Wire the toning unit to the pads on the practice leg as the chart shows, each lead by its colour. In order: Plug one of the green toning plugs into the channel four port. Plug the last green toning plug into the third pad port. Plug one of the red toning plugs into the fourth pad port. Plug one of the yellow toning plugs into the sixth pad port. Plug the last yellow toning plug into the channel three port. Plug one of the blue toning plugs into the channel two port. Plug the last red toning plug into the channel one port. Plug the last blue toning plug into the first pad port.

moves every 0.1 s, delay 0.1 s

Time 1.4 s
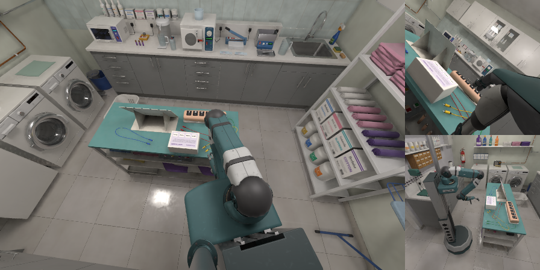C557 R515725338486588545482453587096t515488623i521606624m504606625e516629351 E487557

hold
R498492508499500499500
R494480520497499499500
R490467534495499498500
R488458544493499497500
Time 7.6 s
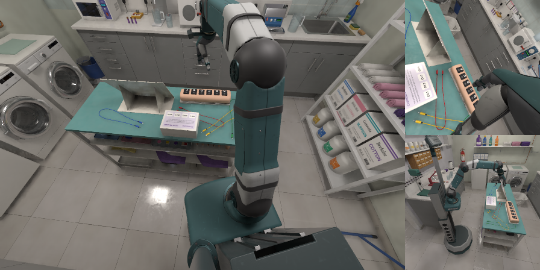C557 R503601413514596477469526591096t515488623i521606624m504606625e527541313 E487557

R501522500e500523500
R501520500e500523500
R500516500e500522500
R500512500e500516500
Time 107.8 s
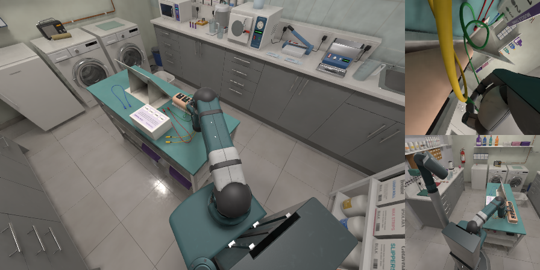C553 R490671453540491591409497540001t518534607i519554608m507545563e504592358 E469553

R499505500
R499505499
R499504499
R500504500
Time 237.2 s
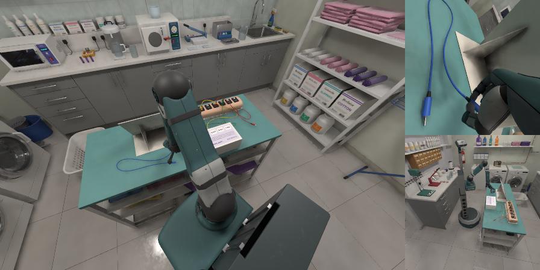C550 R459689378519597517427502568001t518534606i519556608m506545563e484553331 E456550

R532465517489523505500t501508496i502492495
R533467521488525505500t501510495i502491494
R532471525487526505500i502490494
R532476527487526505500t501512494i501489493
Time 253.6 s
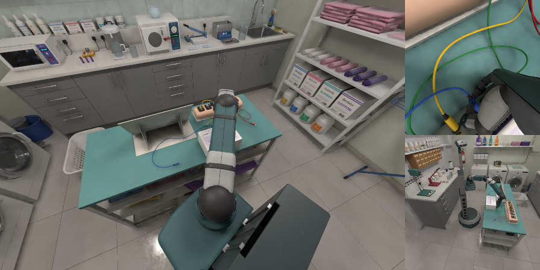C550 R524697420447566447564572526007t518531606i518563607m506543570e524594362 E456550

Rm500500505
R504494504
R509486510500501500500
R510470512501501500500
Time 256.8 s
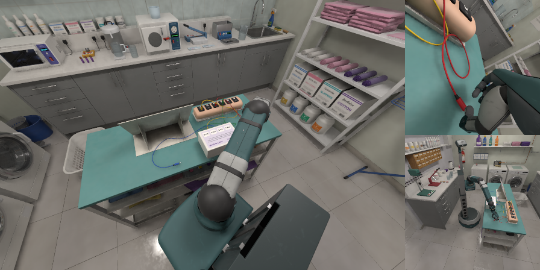C550 R599701442517598495526500596012t517528606i518567608m506543574e551595353 E456550

R496514502
R497512501
R498509501500500500500
R499507501
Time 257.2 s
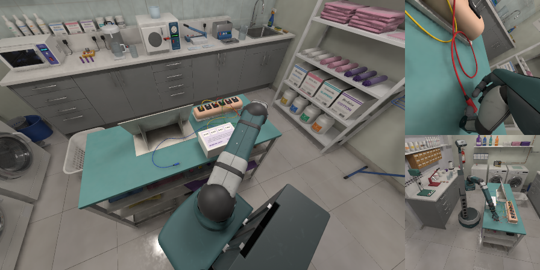C550 R598705442518598495525500597012t518527606i518567608m506543574e551599354 E456550

R499504500
hold
hold
R500502500
hold
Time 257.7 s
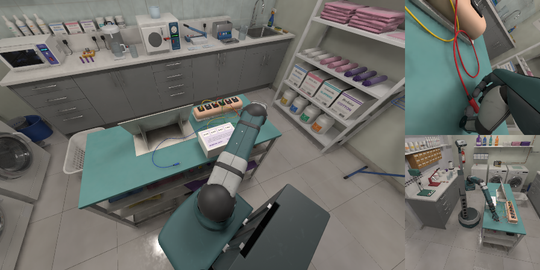C550 R598706443518598495525500597012t518527606i518566607m506543574e551600355 E456550

Rt500504500i500497500
R500501500t500505500i500496500
R501500500i500496500
Ri500496501
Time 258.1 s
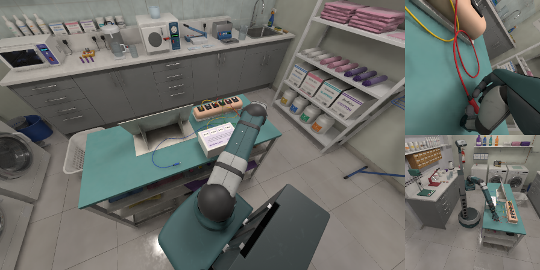C550 R598706443518598495525500597006t518532606i518563607m506543574e551600355 E456550

Rt500502500i500496501
Ri500496500
Rt500502500i501495500
Rt500503500i501495500
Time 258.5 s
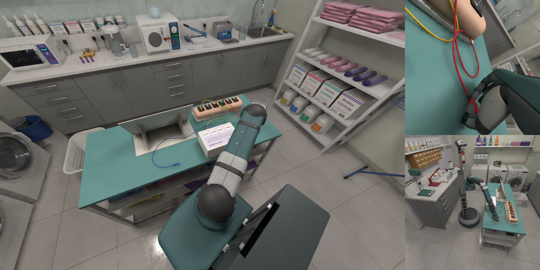C550 R598706443518598495525500597003t518533606i518559608m506543574e551600354 E456550

Rt500501499i500499499
Rt501504497i501497497m500500497
Rt501507495i501494495
Ri501494497m500500497
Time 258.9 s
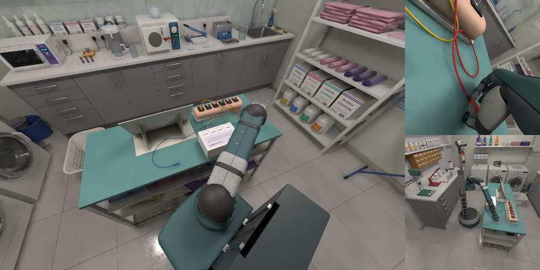C550 R598706443518598495525500597000t518535605i519557606m507544572e551600354 E456550

R500499499t501507497i501493497m500500497
R500497499m500500497
R500495500t501506498i501493498m500500497
R500491501t501504499i501496499m500500497
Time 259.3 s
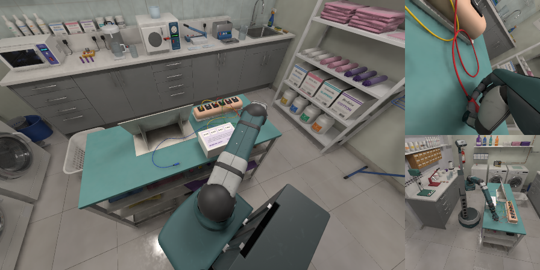C550 R598705442518598495525500597000t518535605i519557607m507544568e551599354 E456550

R500488500t500502499i500497499m500500497
R500484500m500500497
R500482500m500501498
R500487500
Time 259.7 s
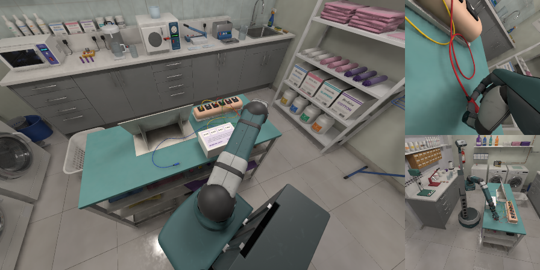C550 R598699443518598495525500597001t518535606i518557608m507544564e551595353 E456550

hold
hold
R500500500
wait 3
R499500500
hold
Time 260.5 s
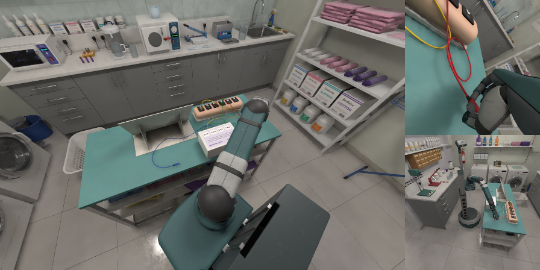C550 R598698442518598495525500597001t518535606i518557608m507545564e551594353 E456550

hold
hold
R491494498499503504500t501503499
R481487496498506507500t501504499i501496498m500500499
R472480494498508510500t501505498i501495497
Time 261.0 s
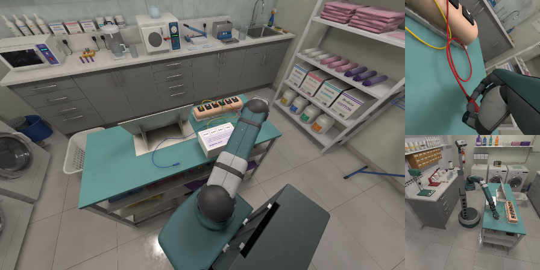C550 R594695442513599493529503596001t518534606i519557608m507545564e549591353 E456550

R468478493496510512500
R465479495494512514500t501506497i501494497
R463483497492513515500t501507497i501493497
R461488498491514515500t501509496i502492496
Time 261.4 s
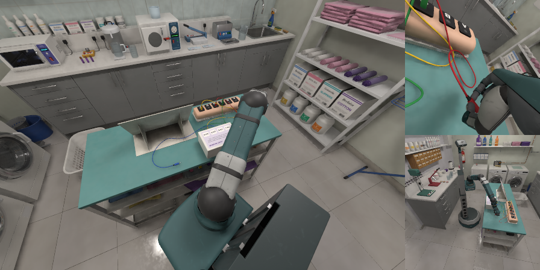C550 R582688439496599488541513590001t518535606i519556607m507545563e544582352 E456550

R459492499489514514500t501510496i502491496
R458496501487514514500t501511495i502490494
R457501502485515513500
R457503503485515511500
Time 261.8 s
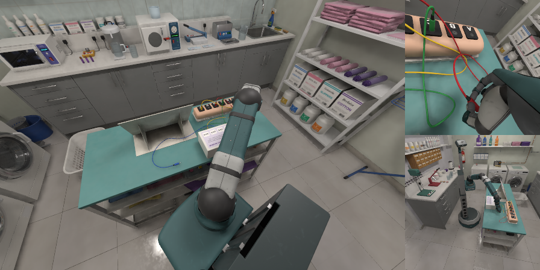C550 R562685439470592474554539574000t517535606i520556608m507545563e538585355 E456550

R457504502484515509500
R457504501484515507500
R458506499484514506500
R463509496486512504500
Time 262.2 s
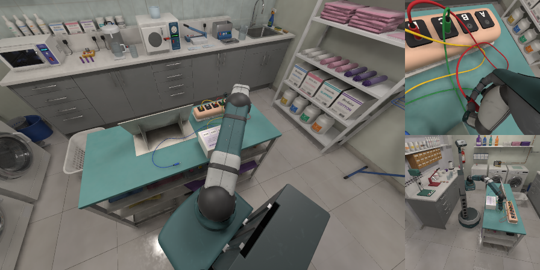C550 R546686439455582464561558554000t517535606i520556608m507545563e532594361 E456550

R469512492488509502500
R477512490492506501500
R484511490495504500500t502509496i501491495m500501499
R493507494t502505498i500494497
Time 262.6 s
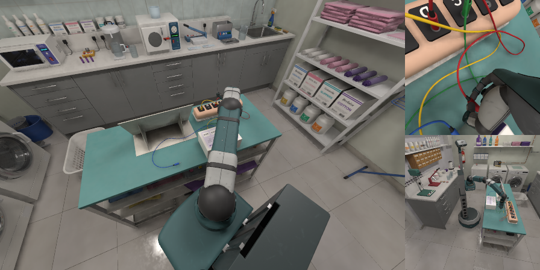C550 R534691435448575458565566537000t517536606i520556608m507545563e528599363 E456550

R498503498t502504498i500495497
R500500500
hold
R500500499t500505498
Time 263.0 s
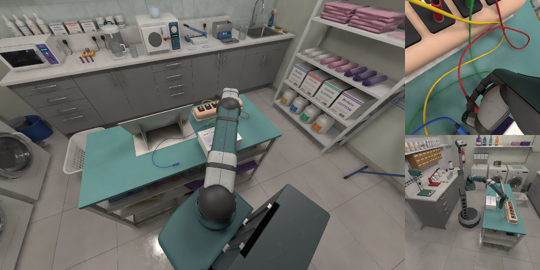C550 R532692434448574458566567535001t519535606i519556608m507545562e527599363 E456550

R501505498500500500500
R503509496
R504512494500501500500
R504511492
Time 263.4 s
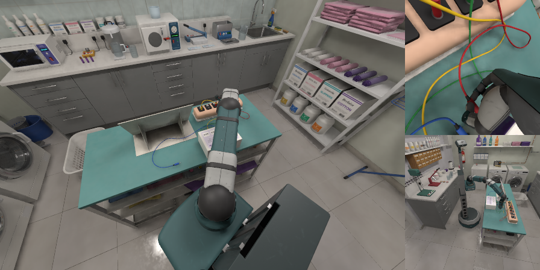C550 R533695433447574458566567535001t518534607i519556608m507545562e528599363 E456550

R503507491
R502503492
R501501495
R501500498
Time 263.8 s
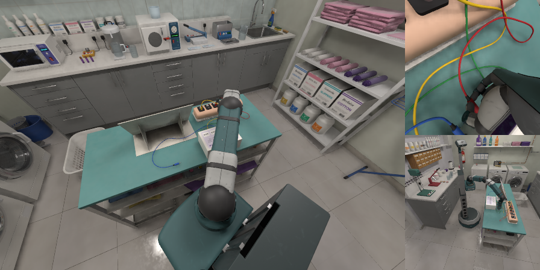C550 R534697430447574458566567535001t518534607i519556608m507545562e529597362 E456550

hold
hold
hold
R500500501
R501500501
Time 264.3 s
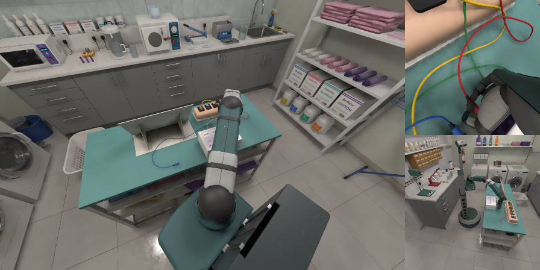C550 R535697430447574458566567535001t518534607i519556608m507545562e529597362 E456550

R502500499
R502500496500501500500
R502500496
R502500496
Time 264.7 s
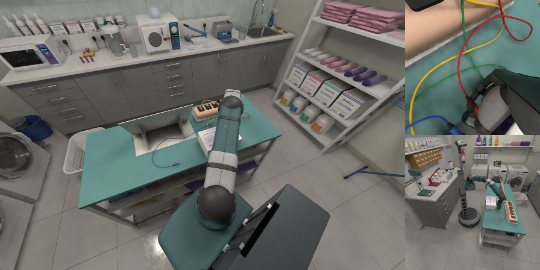C550 R535697429447574459566567534001t518534607i519556608m507545562e529596362 E456550

R502500496
R501499496
hold
hold
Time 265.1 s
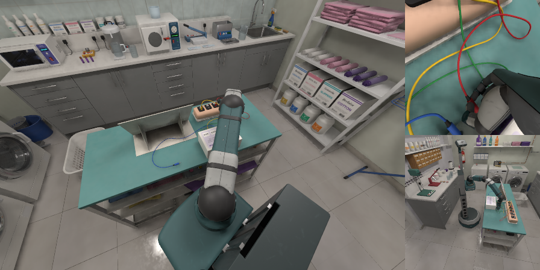C550 R536697428447574459566567534001t518534606i519556608m507545562e530594361 E456550

Rt500506497i501494497
Rt500508496i501493496
Rt501510495i502491495m500500501
R501501499496497501500t501512494i502489493
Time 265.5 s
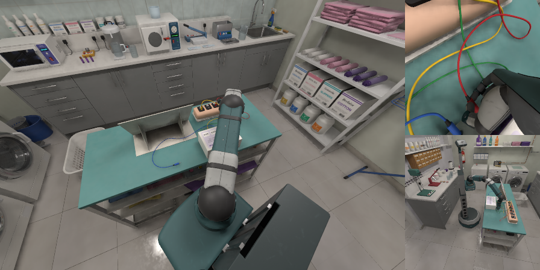C550 R536697428447574459566567534001t518535606i519556608m507545562e530594361 E456550

R501501498492494503500t501514493i502488492
R502502497493495502500t501512494i501489493
R502501497497498501500t500514493i499488493
R503500496
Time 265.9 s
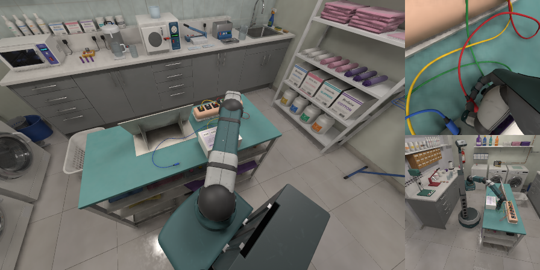C550 R536697427447569450562571533001t519535607i519556608m507546563e530601362 E456550

R502500496
R502500495i503488492
R503500495
R500500500
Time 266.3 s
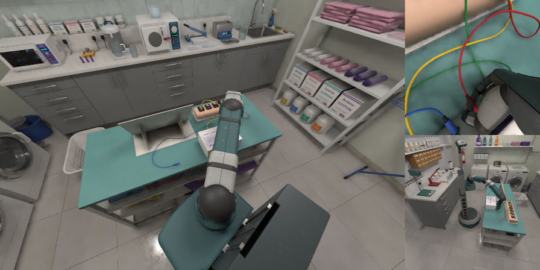C550 R537697426447569450562571533000t520535606i519556608m507546563e530600362 E456550

hold
hold
hold
hold
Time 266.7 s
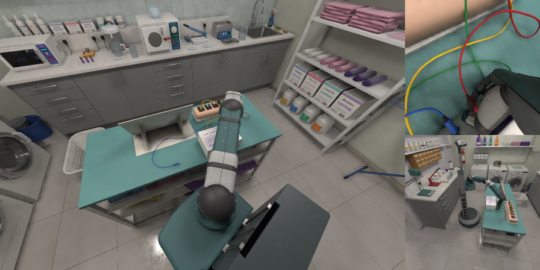C550 R536697426447569450562571533000t520535606i519556608m507546563e530600363 E456550

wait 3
R500499499
R500499498
R500499497
R501499496
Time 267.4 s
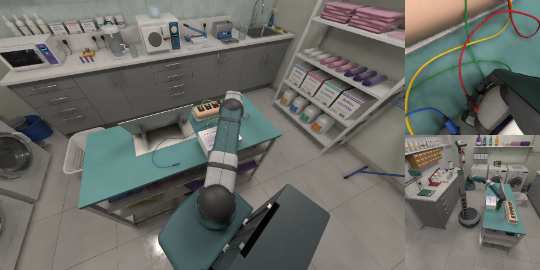C550 R536697426447569450562571533000t520535606i519556608m507546563e530600362 E456550

R502499494
R503500494
R500499499500500500500
hold
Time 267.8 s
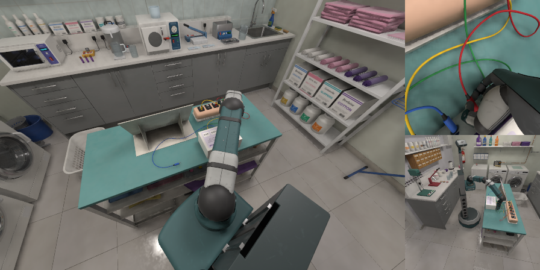C550 R537697425447569450562571533000t520536606i518556608m507546563e530599362 E456550

hold
R500500500
Rt499512493i503487491
hold
Rm500500499
R501500499t498508496i502491494
Rt498505498i502493496
R501500498499501500500t498506497i502492495
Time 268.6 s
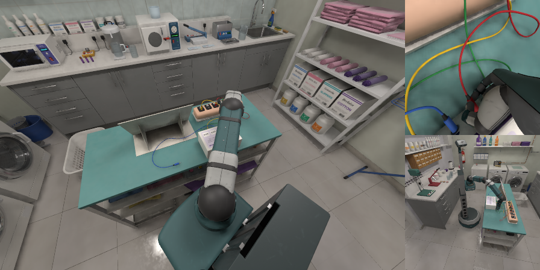C550 R536697426447569450562571533001t519535606i519556608m507546562e530599362 E456550

R501500497t498508496i501491494
R501500496t499510495i501490493
R502500495t499511495i502489493
R502500495t499512494i503487492
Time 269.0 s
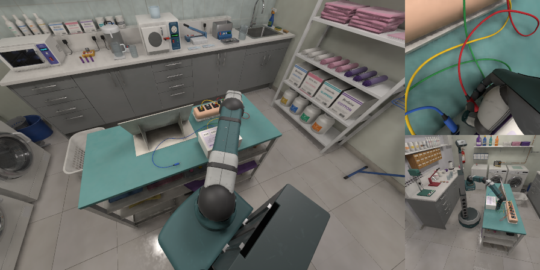C550 R537697425447569450563571532001t519535606i518556608m507545562e531598362 E456550

R502500495t499514493i503486491
R502500496
hold
hold
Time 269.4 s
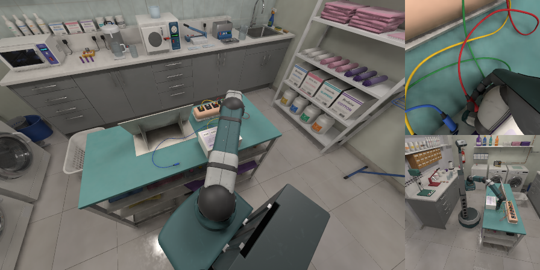C550 R537697424447569450562571532000t519535606i519556608m507545562e531598362 E456550

R501500499t499509495i502490494
R500500501t500503499i501497499
R500500502t500499500i499501500
Rt500497500i499504500
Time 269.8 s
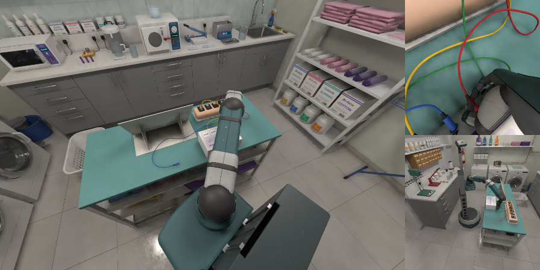C550 R537697425447569450562571532002t519534607i519557608m507545562e530599362 E456550

Rt500495500i499507499m500500501
Rt499494501i499507500m500499505
Rt499497500i499504500m500498507
Rt499501500i499501500m500498507
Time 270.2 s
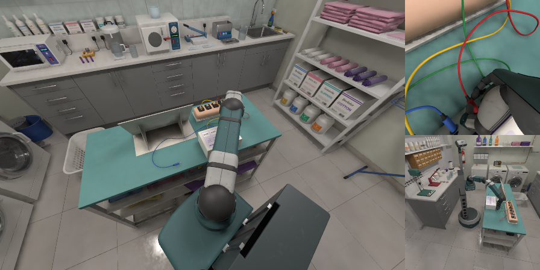C550 R537697425447569450562571532010t518529607i518564608m507545565e530599362 E456550

R501498501t499499499i499502500m500500506
R507489505m500500505
R512476510501501500500i500502500
R508457511502499500500
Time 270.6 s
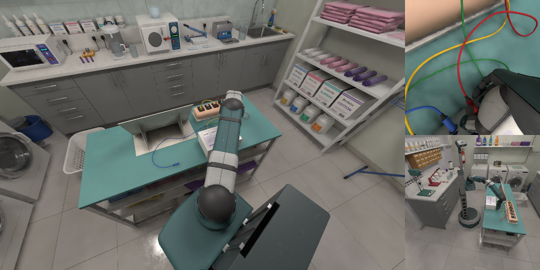C550 R539693427447569451563571532012t517528606i517566608m507543574e532599362 E456550

R500442507502494501500
R490438497502483502500
R485444487502473504500
R482461479500464506500
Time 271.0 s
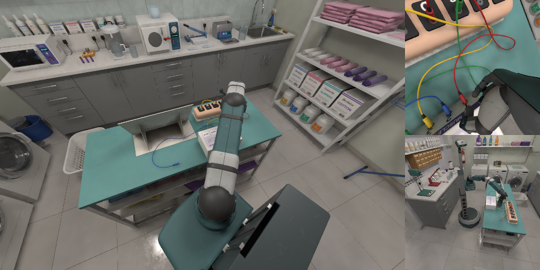C550 R538672427453569445555571543012t517528606i517567608m507543574e529584358 E456550

R481477473499459508500
R479487471499457508500
R478488470499456508500
R478490469499456509500
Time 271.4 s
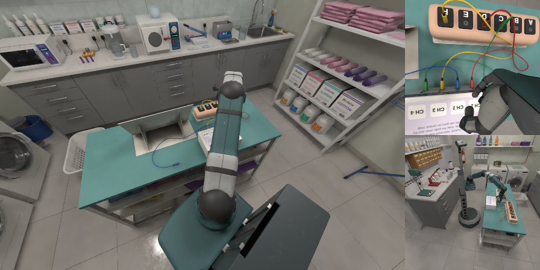C550 R530661414489566426509575565012t517528606i517567608m507543574e523572352 E456550

R479491469498457509500
R478491470498457509500
R477491471497457509500
R476493470497457509500
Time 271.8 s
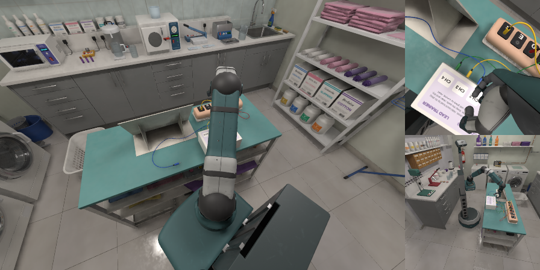C550 R523658403522565428467575557012t517528606i517567608m507543574e516562346 E456550

R475495470496458509500
R474497470495458510500
R474500470495458510500
R473504470494458510500
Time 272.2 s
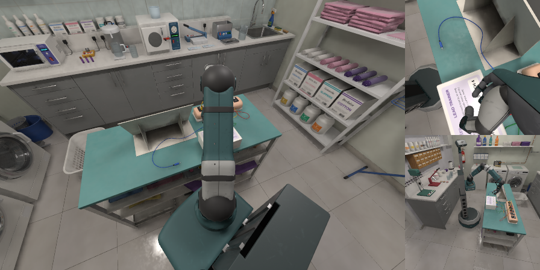C550 R512656391555568451429569516012t517528606i517567608m507543574e509555339 E456550

R472507470493458510500
R472510471492458510500
R472511471491458511500
R472511473490459511500
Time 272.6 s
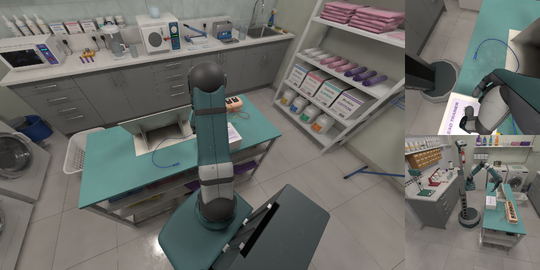C550 R501660381565573478424559471012t517528606i517567608m507543574e501552335 E456550

R472511473490459511500
R472513473489459511500
R473513473489460512500
R474512473488460512500
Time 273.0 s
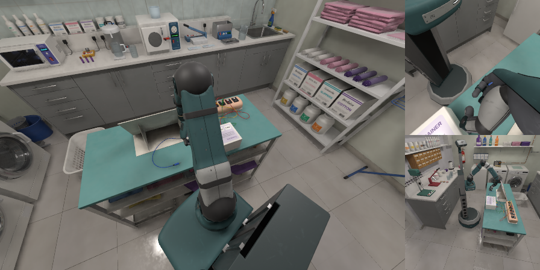C550 R488665370558581504449540424012t517528606i517567608m507543574e492551331 E456550

R474511474487460512500
R472513476486460512500
R468517480486461512500
R465526483485462511500
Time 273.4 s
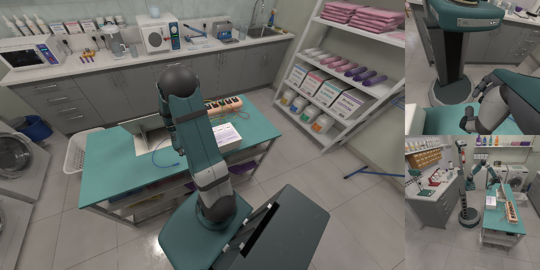C550 R475670360537592516495519402012t517528606i517567608m507543574e482553329 E456550

R462534486485464511500
R464541492487469509500
R468544497490477507500
R479539503494486505500
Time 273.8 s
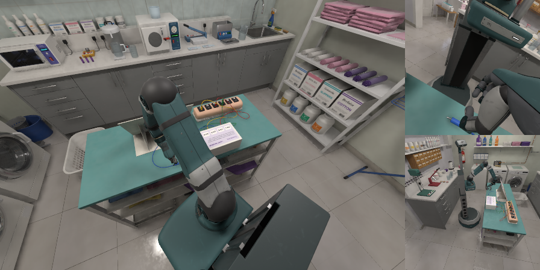C550 R458688355517598509543501410012t517528606i517567608m507543574e468566333 E456550

R489530506498494503500
R497516505
R500506502500500501500
hold
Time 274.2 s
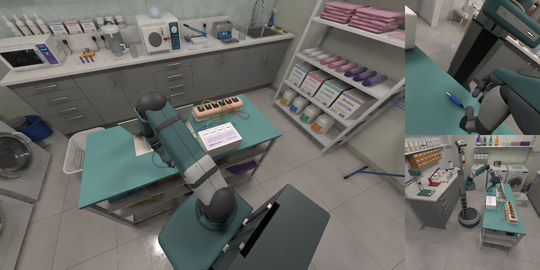C550 R454696356514599508548500412012t517528606i517567608m507543574e464573336 E456550

hold
hold
hold
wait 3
R506506500500502500500
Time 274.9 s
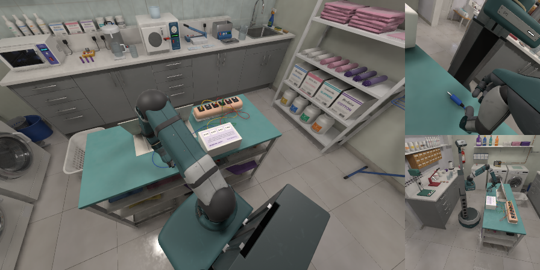C550 R455696356514599508548500412012t517528606i517567608m507543574e464572336 E456550

R511513500500503500500
R512517500500503500500
R509517500500502500500
R506515500500502500500
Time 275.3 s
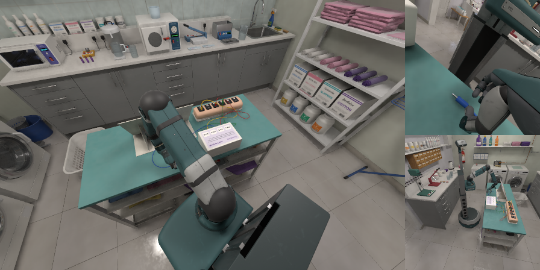C550 R459703356514599507545500411012t517528606i517567608m507543574e465576339 E456550

R503511501
R501508501
R500506500
hold
